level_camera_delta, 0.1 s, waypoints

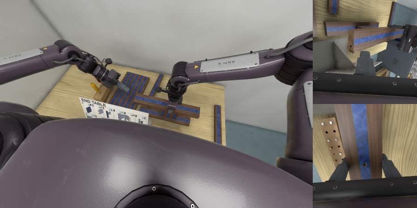R 90 580 259, 0 100 0, 25 0 97, 64. L -164 488 322, 68 71 -18, 68 -71 -18, 0. Base. Camera 791, 0 90 43, 100 0 0

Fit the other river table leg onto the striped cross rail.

R500513500499501499490 L501500500 B500500500
